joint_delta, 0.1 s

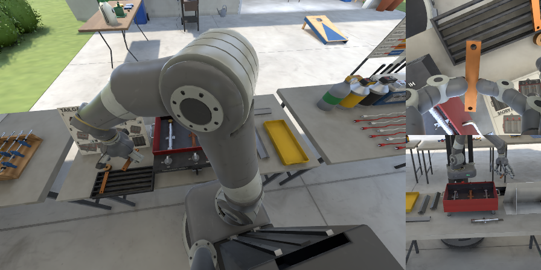R joints -41 13 13 112 -19 59 -18, 357 394 201, 4 7 -100, 53 85 9, 10, tips 0 -20 159, 30 95 176, 0 14 161, -30 97 176. Torso joints 656. Base. Head -15 55. Camera 10 138 774, 55 -15 -82, -26 -97 0

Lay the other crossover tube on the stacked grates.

R503513517515517453457490t500507496i500500500m500489495r500500500 B500500500 E499500
